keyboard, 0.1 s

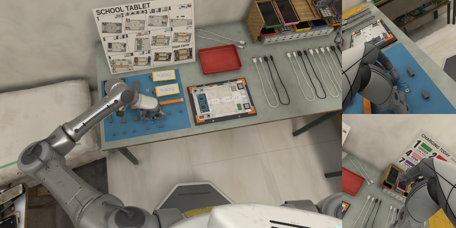R 429 490 460, 0 100 0, -6 0 100, 104, tips 9 -10 133, 25 112 135, 7 113 135, -11 113 131. L -92 941 337, 6 97 -24, -99 4 -9, 14, tips 16 -30 123, 17 -73 124, 7 -47 80, -11 -43 72. Base. Camera 956, -1 93 36, 100 1 0

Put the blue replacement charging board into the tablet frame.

L> d1 f4 s1 e1
